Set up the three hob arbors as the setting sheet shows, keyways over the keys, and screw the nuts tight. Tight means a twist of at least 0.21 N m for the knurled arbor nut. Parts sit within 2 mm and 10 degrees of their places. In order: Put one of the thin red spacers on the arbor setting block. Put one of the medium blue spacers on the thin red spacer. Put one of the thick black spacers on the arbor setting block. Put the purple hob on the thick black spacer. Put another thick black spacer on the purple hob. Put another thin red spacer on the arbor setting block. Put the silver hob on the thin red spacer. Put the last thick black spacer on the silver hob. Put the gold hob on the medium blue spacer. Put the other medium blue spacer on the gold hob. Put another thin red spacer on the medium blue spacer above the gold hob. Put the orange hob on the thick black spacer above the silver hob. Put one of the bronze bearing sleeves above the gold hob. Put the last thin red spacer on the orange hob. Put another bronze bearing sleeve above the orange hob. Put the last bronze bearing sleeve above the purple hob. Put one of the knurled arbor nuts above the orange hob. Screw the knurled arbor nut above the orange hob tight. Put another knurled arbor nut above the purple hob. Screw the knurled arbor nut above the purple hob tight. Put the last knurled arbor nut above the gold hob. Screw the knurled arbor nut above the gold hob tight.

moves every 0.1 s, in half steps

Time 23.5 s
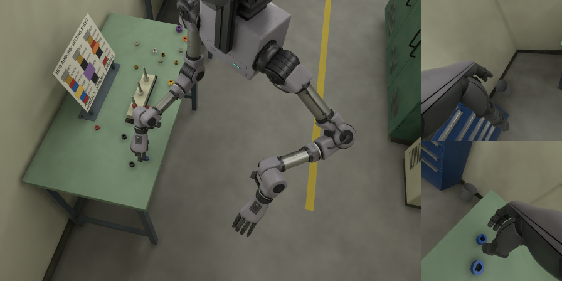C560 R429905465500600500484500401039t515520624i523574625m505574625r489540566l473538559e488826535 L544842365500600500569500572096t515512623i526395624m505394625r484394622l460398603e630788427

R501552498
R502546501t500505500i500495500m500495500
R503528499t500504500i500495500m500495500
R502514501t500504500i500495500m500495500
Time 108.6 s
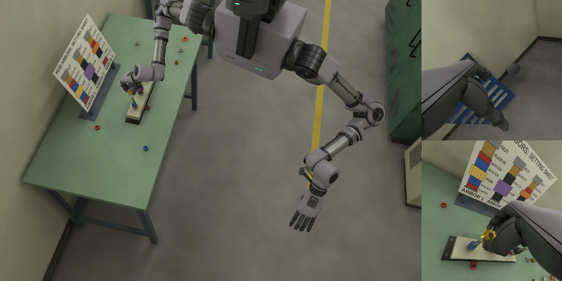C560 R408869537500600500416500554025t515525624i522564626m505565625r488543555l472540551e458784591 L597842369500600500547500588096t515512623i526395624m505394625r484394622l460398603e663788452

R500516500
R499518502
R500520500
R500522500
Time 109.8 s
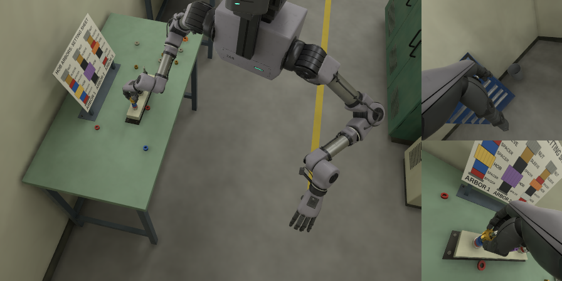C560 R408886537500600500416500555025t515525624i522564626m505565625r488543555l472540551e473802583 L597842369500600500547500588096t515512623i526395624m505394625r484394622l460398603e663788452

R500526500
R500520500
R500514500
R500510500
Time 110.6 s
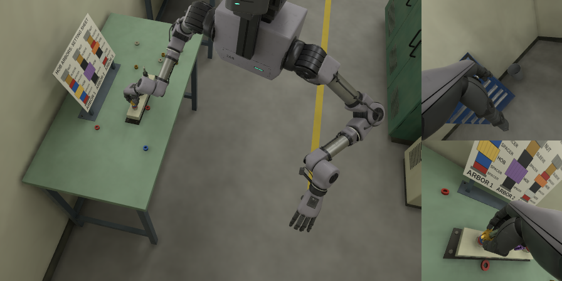C560 R408891537500600500416500555025t515525624i522564626m505565625r488543555l472540551e476806580 L597842369500600500547500588096t515512623i526395624m505394625r484394622l460398603e663788452

hold
hold
Rt501518496i499489497m500493498
hold
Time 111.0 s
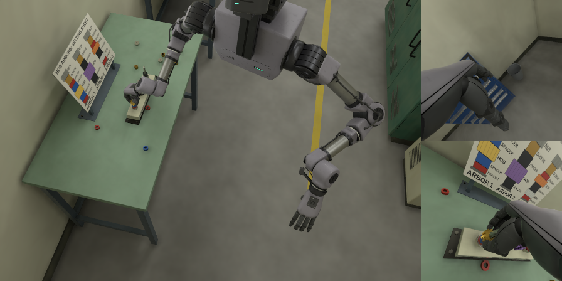C560 R408891537500600500417500555025t515525624i522564626m505566625r488543555l472540551e476806580 L597842369500600500547500588096t515512623i526395624m505394625r484394622l460398603e663788452

hold
Rt501509498i500495499m500496499
Rt501500500i500501500m500500499
R502500501
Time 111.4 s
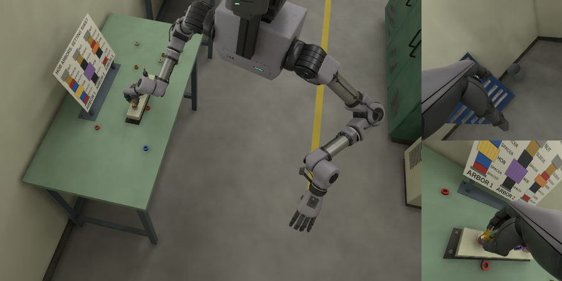C560 R408891537500600500417500555027t515524625i522565626m505566625r488543555l472540551e476806580 L597842369500600500547500588096t515512623i526395624m505394625r484394622l460398603e663788452

R503498499t501499500i500501500m500501500
R501488498i500501500m500501500
R500474500t500499500m500501500
R499444502t500495499i500504499m500505499r500500501
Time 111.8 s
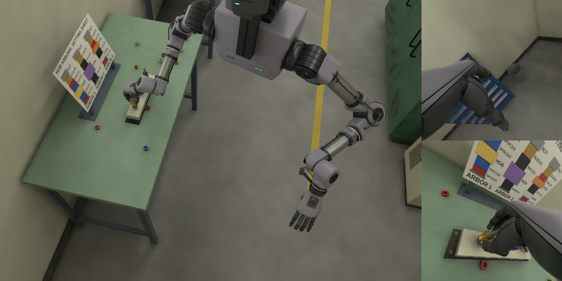C560 R409887537500600500417500555029t515523625i522567626m505568625r488543555l472540551e475804582 L597842369500600500547500588096t515512623i526395624m505394625r484394622l460398603e663788452

R499416502t500499500m500502500r500498504l500499503
R498402499500496500500t500497500i501506500m500504500r500497506l501498505
R500406494500490500500t500498500i500505500m500503500r500497507l501498507
R509436473501484498500t500499500m500503500r500499506
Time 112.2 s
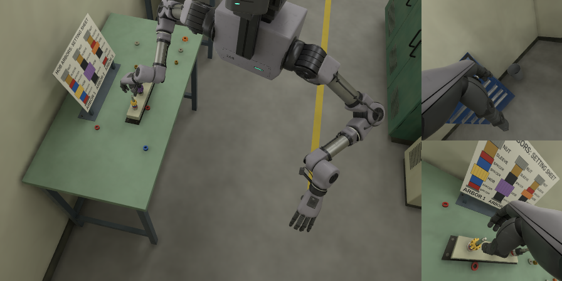C560 R408868536499600500414499551038t515519624i523573625m505573625r489540562l473538556e461787591 L597842369500600500547500588096t515512623i526395624m505394625r484394622l460398603e663788452

R518468449501480498500r500500504l500500504
R529496417501480498500r500500503l500500502
R536516396500480500500
R537548384500480500500
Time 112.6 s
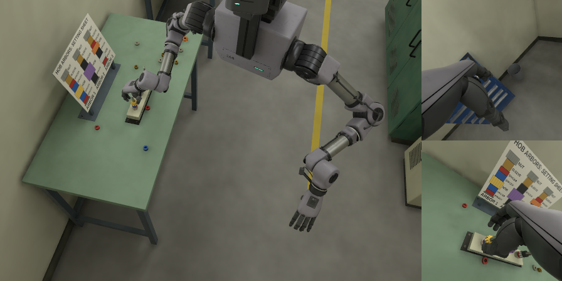C560 R414869518500600500408500538039t515520624i523574625m505574625r489540566l473538559e472801584 L597842369500600500547500588096t515512623i526395624m505394625r484394622l460398603e663788452

R541578381500478500500
R541600381499478502500
R541612381499478502500
R539610386500480500500
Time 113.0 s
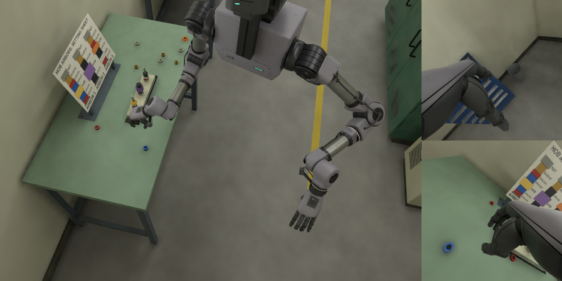C560 R423889493500600501403500523039t515520624i523574625m505574625r489540566l473538559e494822554 L597842369500600500547500588096t515512623i526395624m505394625r484394622l460398603e663788452

R535600398498482499500
R526574426497486501500
R515544459497492501500
R505520485
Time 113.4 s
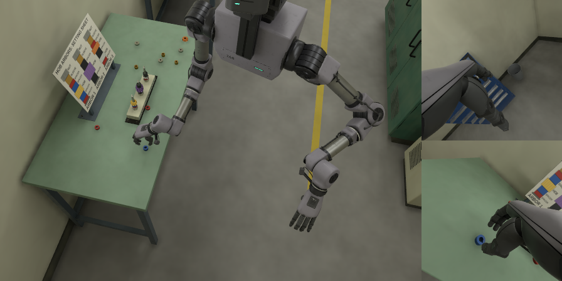C560 R427903479500600500401500515039t515520624i523574625m505574625r489540566l473538559e499826537 L597842369500600500547500588096t515512623i526395624m505394625r484394622l460398603e663788452

hold
hold
hold
hold
hold
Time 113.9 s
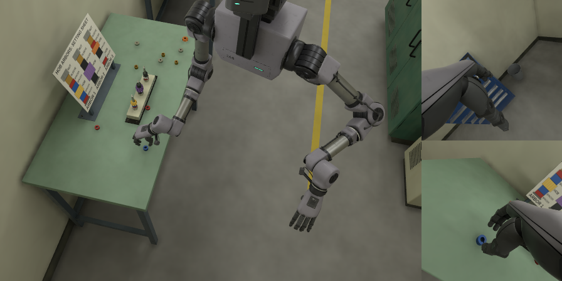C560 R427903479500600500401500515039t515520624i523574625m505574625r489540566l473538559e499826537 L597842369500600500547500588096t515512623i526395624m505394625r484394622l460398603e663788452

R499510502500496500500
R499520502500492500500t500502500i500499500m500499500
R499540502500486500500t500505500i500495500m500496500
R497554501500482500500
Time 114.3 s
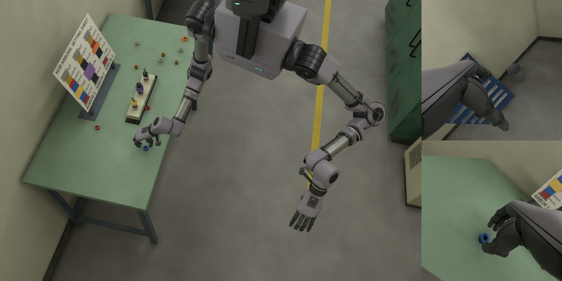C560 R427909480500600500400500508034t515523624i523572625m505572625r489540566l473538559e498826536 L597842369500600500547500588096t515512623i526395624m505394625r484394622l460398603e663788452

R499546502500484500500t500505500i500495500m500495500
R499528502500490500500t500504500i500495500m500495500
R500512500t500504500i500495500
R498506499t500504500i500495500m500495500
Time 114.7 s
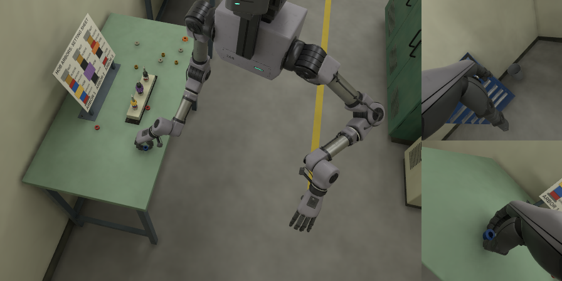C560 R427914480500600500400500502024t515527624i522566625m505566625r489540566l473538559e496826535 L597842369500600500547500588096t515512623i526395624m505394625r484394622l460398603e663788452

Rt500504500i500495500m500495500
Rt500499500i500495500
Rt500501500i500499500m500499500
Rt500508498i500497499m500498499r500500499
Rt501516496i500495498m500496498r500500497l500500498
Rt502520494i499492497m500493497
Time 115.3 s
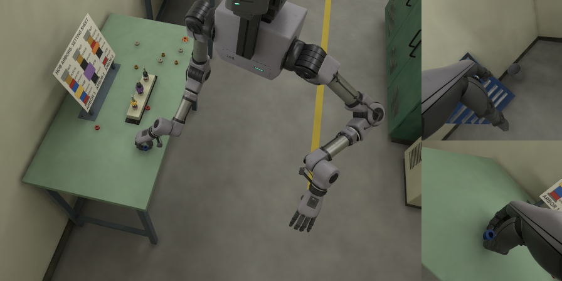C560 R427914480500600500400500502020t515528624i522564625m505563625r489540565l473538559e496826535 L597842369500600500547500588096t515512623i526395624m505394625r484394622l460398603e663788452

R500500500t502518495r500500497l500500497
R500492500t502515496r500500497
R499478502t502511497i499492498m500495498l500500498
R498450508500502500500r500500497l500500498
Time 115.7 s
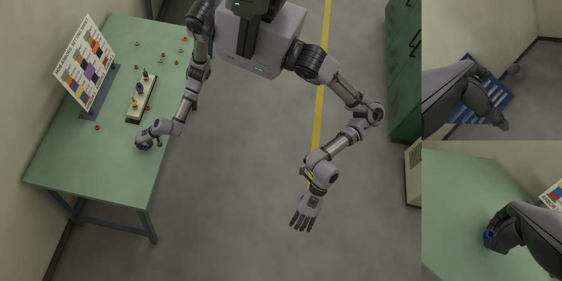C560 R427912480500600500400500502019t515530624i522564625m505563625r489540561l473538556e496826536 L597842369500600500547500588096t515512623i526395624m505394625r484394622l460398603e663788452

R494424517500508500500r500501497l500500498
R486404544500522500500t501513497l500501498
R477398572500536500500t501515496i499491498m500494498r500501498l500501498
R467394596500546500500t501516495i499490497m500493497r500501498l500501498
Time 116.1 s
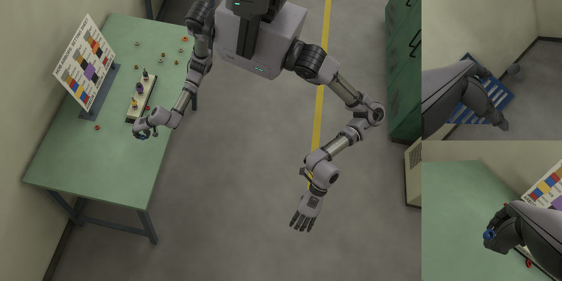C560 R424894489500600499401500516019t515530624i522564626m505563625r488541558l473538553e497824548 L597842369500600500547500588096t515512623i526395624m505394625r484394622l460398603e663788452

R464396606502552501500t502517495l500501498
R463398610502556501500r500501499
R462406612503556499500r500501499l500501499
R463434610503554499500
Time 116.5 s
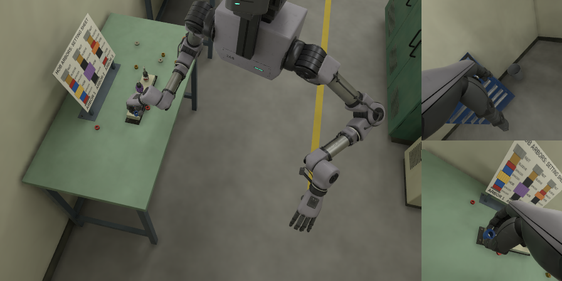C560 R417873511500600499415500552018t515530624i522564626m505562625r488542556l472539551e483816567 L597842369500600500547500588096t515512623i526395624m505394625r484394622l460398603e663788452

R463460608503554499500
R466482607502552501500
R467494595502548501500
R477498566501534498500
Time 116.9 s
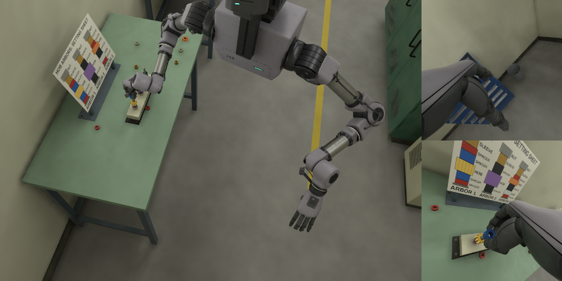C560 R410868532500600500438500579018t515530624i522564626m505562625r488542556l472540551e464798582 L597842369500600500547500588096t515512623i526395624m505394625r484394622l460398603e663788452

R486498537501520498500
hold
R499500504t503514496i499491497m500494498r500501500
Rt502512497i499493498m500495499
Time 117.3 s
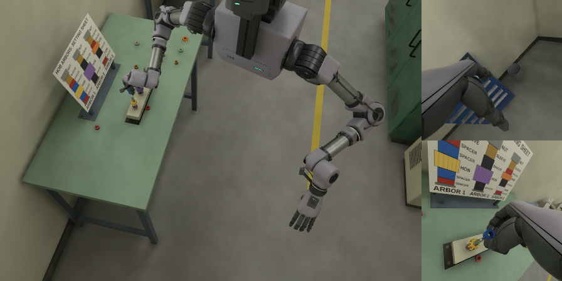C560 R409868537500600500446500584018t515530624i522564625m505562625r488543556l472540551e458792585 L597842369500600500547500588096t515512623i526395624m505394625r484394622l460398603e663788452

hold
hold
hold
R500506500500496500500
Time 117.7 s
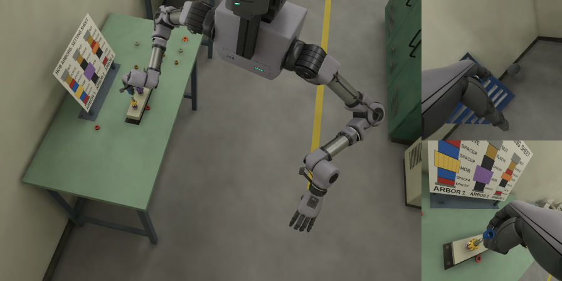C560 R408868537500600500446500584019t515529624i522564626m505562625r488543556l472540551e457792585 L597842369500600500547500588096t515512623i526395624m505394625r484394622l460398603e663788452

R502512501500492500500
R502516501500492500500
R503516499500494500500
R501518498
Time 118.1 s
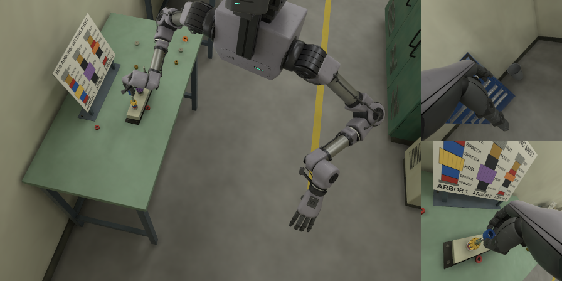C560 R409871537501600500441500581019t515529624i522564626m505562625r488543556l472540551e461795584 L597842369500600500547500588096t515512623i526395624m505394625r484394622l460398603e663788452

R500520500
R500522500499500502500
R500522500
R502526501
